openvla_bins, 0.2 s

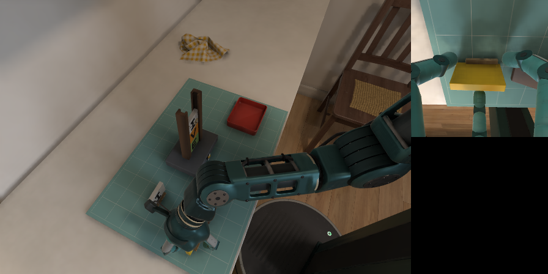R -36 250 577, 2 57 82, 82 -48 32, 65, tips 0 -41 152, 36 21 152, -35 20 152. Camera 664, 1 -56 -83

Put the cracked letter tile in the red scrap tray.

128 127 127 128 128 128 112 128 128 128 128 128 128 128 128 128
